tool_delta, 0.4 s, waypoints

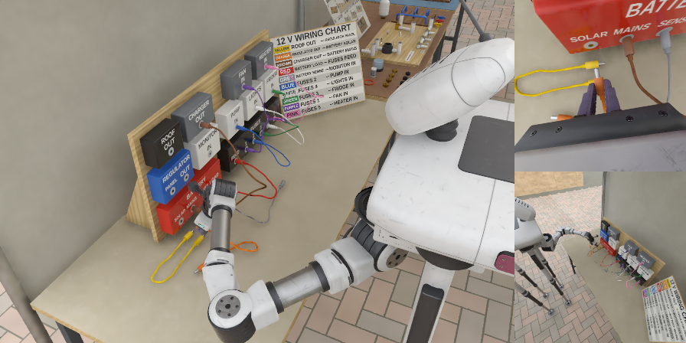R -209 983 1013, -37 87 33, 45 -14 88, 16. Base. Camera 1051, -3 61 79, 100 4 0

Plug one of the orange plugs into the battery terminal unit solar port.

R506499504499499500484 B500500500
